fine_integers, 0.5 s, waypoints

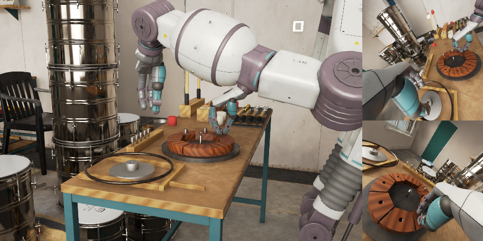R 412 23 68, 4 -2 -100, 100 2 4, 3, tips 22 45 153, 33 66 155, 9 71 154. L 520 401 215, 0 0 -100, -64 76 0, 50, tips 21 -23 153, 29 -93 154, 6 -93 154. Camera 103 1283 390, 34 -91 -22, -94 -35 1
41165,2325,6783,21657,22129,205,284,2155,4503,15267,3320,6581,15458,882,7074,15445,51995,40056,21508,10771,-29480,61,4991,2136,-2281,15294,2937,-9301,15429,551,-9322,15427

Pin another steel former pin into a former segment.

41130,2312,6569,21663,22125,213,0,2155,5403,15067,3220,6181,15358,882,6373,15145,52002,40057,21506,10771,-29481,60,5006,2158,-2259,15288,2941,-9236,15427,531,-9368,15434
